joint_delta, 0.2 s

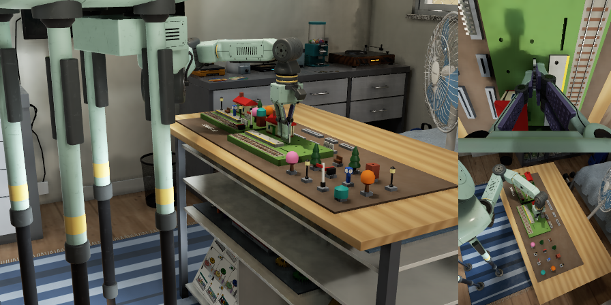R joints -45 95 81 127 81 95 24, 584 -125 60, 0 0 -100, -95 30 0, 3. Torso joints 618. Base. Camera -673 -1133 478, 68 67 -29, 70 -71 0

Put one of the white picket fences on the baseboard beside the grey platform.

R501499503501503498498497 B500500500
